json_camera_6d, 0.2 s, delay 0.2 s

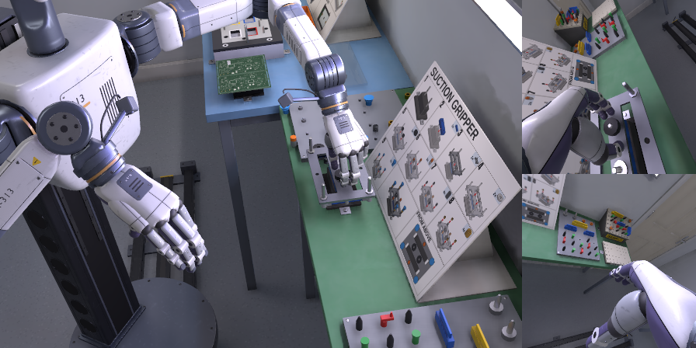R -141 100 877, 10 76 64, 89 23 -40, 96, tips 15 -12 123, 21 106 124, 4 106 125, -13 107 122, -28 104 102. L 177 -3 1307, 9 75 65, -34 -59 73, 44, tips 16 -17 124, 23 -76 125, 6 -76 125, -10 -41 66, -21 -39 59. Base. Camera 1754, -10 -76 -64
{"right": {"position": [-0.141, 0.100, 0.877], "rotation": [0.453, -0.610, 0.651, 0.886, 0.228, -0.403], "gripper": 0.096, "thumb": [0.015, -0.012, 0.123], "index": [0.021, 0.106, 0.124], "middle": [0.004, 0.106, 0.125], "ring": [-0.013, 0.107, 0.122], "little": [-0.028, 0.104, 0.102]}, "left": {"position": [0.177, -0.003, 1.307], "rotation": [-0.935, 0.291, -0.201, -0.341, -0.589, 0.733], "gripper": 0.044, "thumb": [0.016, -0.017, 0.124], "index": [0.023, -0.076, 0.125], "middle": [0.006, -0.076, 0.125], "ring": [-0.010, -0.041, 0.066], "little": [-0.021, -0.039, 0.059]}, "base": [0.000, 0.000, 0.000]}

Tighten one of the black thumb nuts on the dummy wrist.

{"right": {"position": [-0.141, 0.100, 0.877], "rotation": [0.453, -0.609, 0.651, 0.886, 0.227, -0.403], "gripper": 0.096, "thumb": [0.015, -0.012, 0.123], "index": [0.021, 0.106, 0.124], "middle": [0.004, 0.106, 0.125], "ring": [-0.013, 0.107, 0.122], "little": [-0.028, 0.104, 0.102]}, "left": {"position": [0.176, -0.003, 1.307], "rotation": [-0.501, 0.600, -0.624, -0.860, -0.262, 0.438], "gripper": 0.045, "thumb": [0.015, -0.017, 0.124], "index": [0.023, -0.076, 0.125], "middle": [0.006, -0.077, 0.125], "ring": [-0.010, -0.041, 0.066], "little": [-0.021, -0.039, 0.059]}, "base": [0.000, 0.000, 0.000]}
